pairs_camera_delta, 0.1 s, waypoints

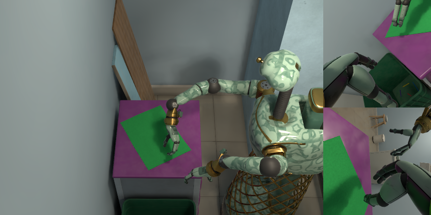R 27 186 1920, -42 76 49, 46 64 -61, 38, tips 13 14 104, 18 65 105, 3 65 105. L 155 304 1798, 3 60 80, 100 0 -3, 81, tips 13 10 103, 18 -89 104, 3 -90 105. Camera 2456, -2 -60 -80

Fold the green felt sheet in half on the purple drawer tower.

R: position x=+0 y=+5 z=+7 grip=-1 thumb thumb_x=+0 thumb_y=+0 thumb_z=+0 index index_x=+0 index_y=+0 index_z=+0 middle middle_x=+0 middle_y=+0 middle_z=+0 | L: position x=+0 y=+5 z=+7 rotation rx=-0.1 ry=-0.1 rz=+0.1
